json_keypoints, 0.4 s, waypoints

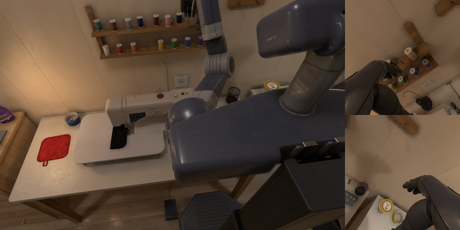R 488 -347 1330, 0 0 -100, 100 0 0, 96, tips 15 -12 123, 21 106 124, 4 106 125, -13 107 122, -28 104 102. L 573 99 1395, 0 0 -100, -100 0 0, 96, tips 15 12 123, 21 -106 124, 4 -106 125, -13 -107 122, -28 -104 102. Base. Camera -203 277 1749, 64 -5 -77, -13 -99 -4
{"right": {"points": [488.3, -346.9, 1450.1, 430.1, -346.5, 1330.2, 546.1, -346.5, 1330.0], "thumb": [14.9, -12.0, 123.1], "index": [21.1, 105.6, 124.2], "middle": [3.9, 106.2, 125.3], "ring": [-12.6, 106.7, 121.6], "little": [-28.2, 104.3, 102.2]}, "left": {"points": [573.0, 98.9, 1515.4, 514.8, 99.2, 1395.5, 630.8, 99.2, 1395.3], "thumb": [15.1, 12.0, 123.1], "index": [21.1, -105.7, 124.2], "middle": [4.0, -106.2, 125.3], "ring": [-12.5, -106.9, 121.5], "little": [-28.1, -104.4, 102.2]}, "base": [0.0, 0.0, 0.000]}

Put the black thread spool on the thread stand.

{"right": {"points": [488.9, -347.1, 1498.2, 430.5, -346.7, 1378.4, 546.5, -346.7, 1378.0]}, "left": {"points": [573.5, 98.8, 1563.8, 515.2, 99.1, 1444.0, 631.2, 99.1, 1443.6]}, "base": [0.1, 0.0, 0.000]}
